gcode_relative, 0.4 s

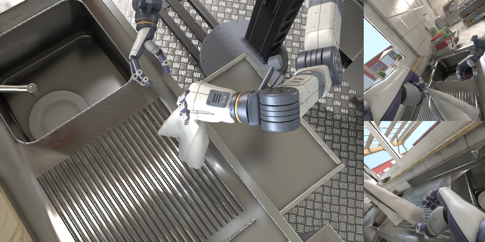R 619 149 1041, 0 95 -31, 100 0 0, 46, tips 15 16 124, 21 77 126, 4 78 125, -12 79 122, -28 80 109. L 658 342 1250, 20 -27 -94, -54 77 -34, 0, tips 15 -43 124, 22 -51 126, 5 -48 125, -12 -47 122, -28 -49 109. Camera 881 578 2056, -22 -26 -94, -80 60 2

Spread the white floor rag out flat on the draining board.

T1 G91 G1 X0.0 Y0.0 Z0.0 A0.0 B0.0 C0.0 S46.4
T2 G91 G1 X-13.5 Y0.6 Z-1.8
